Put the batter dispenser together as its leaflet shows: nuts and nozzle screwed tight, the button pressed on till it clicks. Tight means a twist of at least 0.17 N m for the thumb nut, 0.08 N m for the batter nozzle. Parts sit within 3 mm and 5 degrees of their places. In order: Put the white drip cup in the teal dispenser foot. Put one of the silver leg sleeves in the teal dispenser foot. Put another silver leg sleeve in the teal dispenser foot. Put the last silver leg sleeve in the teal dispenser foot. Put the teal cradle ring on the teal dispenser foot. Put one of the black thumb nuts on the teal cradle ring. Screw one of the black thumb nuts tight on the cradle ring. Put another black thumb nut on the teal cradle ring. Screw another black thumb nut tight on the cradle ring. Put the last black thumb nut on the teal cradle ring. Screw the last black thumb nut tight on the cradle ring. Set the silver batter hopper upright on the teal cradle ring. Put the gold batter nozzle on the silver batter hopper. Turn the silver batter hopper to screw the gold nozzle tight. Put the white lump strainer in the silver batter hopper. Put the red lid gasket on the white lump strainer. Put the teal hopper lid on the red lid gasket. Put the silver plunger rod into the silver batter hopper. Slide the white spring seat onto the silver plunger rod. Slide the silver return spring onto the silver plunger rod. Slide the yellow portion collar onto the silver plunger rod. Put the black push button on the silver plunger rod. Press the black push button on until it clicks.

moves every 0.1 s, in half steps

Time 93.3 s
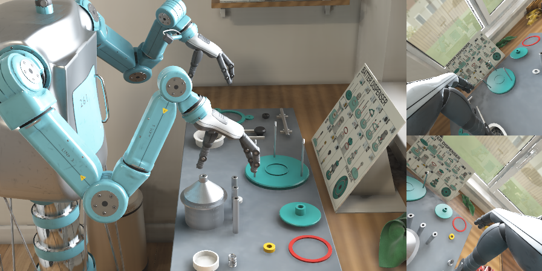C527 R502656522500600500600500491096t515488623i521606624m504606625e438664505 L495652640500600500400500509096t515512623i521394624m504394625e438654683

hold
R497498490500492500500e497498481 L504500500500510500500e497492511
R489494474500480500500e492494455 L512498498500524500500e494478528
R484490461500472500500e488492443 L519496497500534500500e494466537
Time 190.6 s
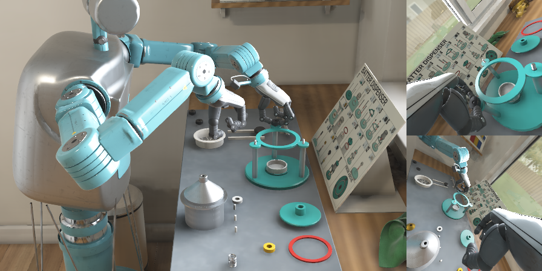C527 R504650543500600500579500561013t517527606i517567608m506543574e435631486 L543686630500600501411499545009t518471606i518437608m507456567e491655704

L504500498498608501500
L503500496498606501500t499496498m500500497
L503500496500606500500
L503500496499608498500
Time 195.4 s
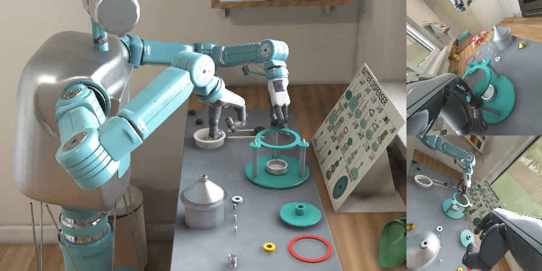C527 R504650543500600500579500561013t517527606i517567608m506543574e435631486 L544686630500600501474499596018t517476606i517430608m506457569e492655700

L496500502497392499500m500500505e481500555
L496500502497394499500i500501500m500500503
L498498501498394501500m500500502
L498498501498392501500
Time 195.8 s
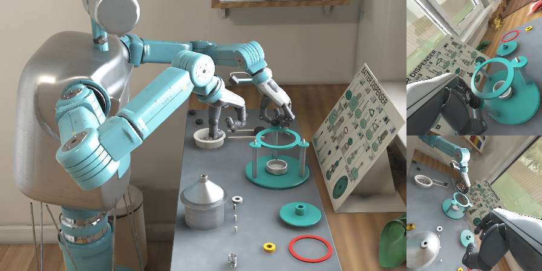C527 R504650543500600500579500561013t517527606i517567608m506543574e435631486 L543686630499600501414499550017t517476606i517430608m506457574e490655706

L498500501499390498500t500498500i500502500
L498500501500388500500t500495500i500505500
L498500501500392500500
L497500499502430499500i500505500
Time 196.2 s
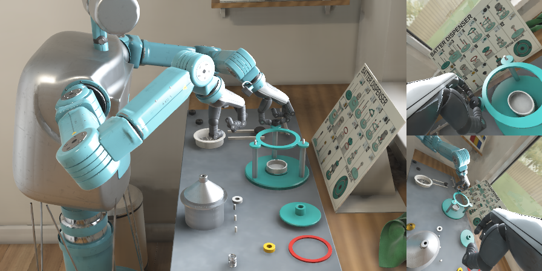C527 R504650543500600500579500561013t517527606i517567608m506543574e435631486 L543686630500600499403500477012t517472606i517434608m506457574e494655694

L500502500502480499500t500503500i501505500
L501502502501538502500t500502500i500501500e494494532
L503502501501584502500t500499499i500502498m500500499
L502500499501608502500t501496499i501503498m500500497
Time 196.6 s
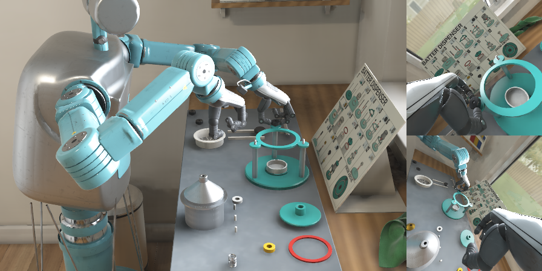C527 R504650543500600500579500561013t517527606i517567608m506543574e435631486 L543686631500600500401500512012t517473606i518436608m506457573e493655698

L502500499500612500500t501495498i501505497
L503500496498610501500m500500497
L503500496498608501500t500496499i501506498m500500497
L500500496498606501500m500500497
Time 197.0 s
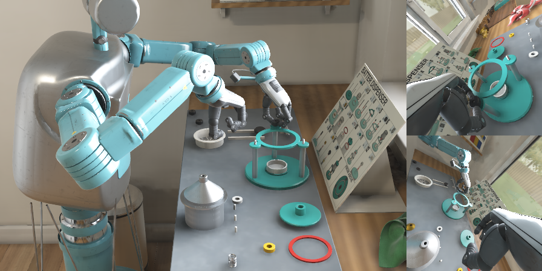C527 R504650543500600500579500561013t517527606i517567608m506543574e435631486 L544686630499600501439499579009t518471606i518436607m506457569e490655707

L500500496499606498500m500500497
L500500496499608498500m500500497
L500500496500610500500m500500497
L497500495500600500500
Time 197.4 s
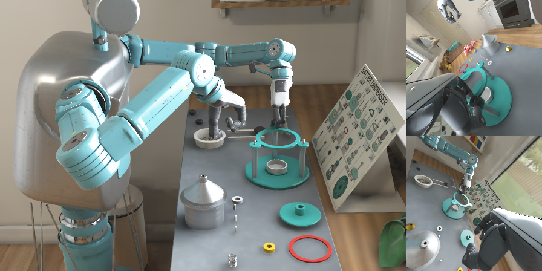C527 R504650543500600500579500561013t517527606i517567608m506543574e435631486 L544686629500600500512500599009t518471606i518436608m506457566e494653695

L496500497499582498500m500500497
L497502499502570499500
L497502499502556499500
L497500499502530499500m500498499
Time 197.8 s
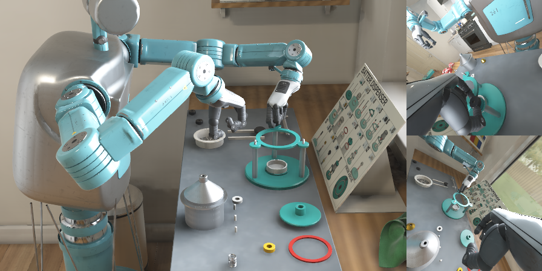C527 R504650543500600500579500561013t517527606i517567608m506543574e435631486 L544686629500600499555501583009t518471606i518436608m506456563e496645676

L498500501502510499500
hold
hold
L500500500502496499500t500498499i501504499
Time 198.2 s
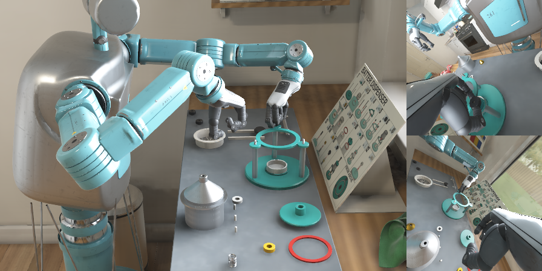C527 R504650543500600500579500561013t517527606i517567608m506543574e435631486 L544686629500600499557501582010t517471607i518436608m506455563e496644673

L500502500502490499500t500499500i500501500
L501502502502466499500t500501500i500499500
L502502504502442499500t500502500i500498500e494538596
L500502504502428499500t500503500i500497499
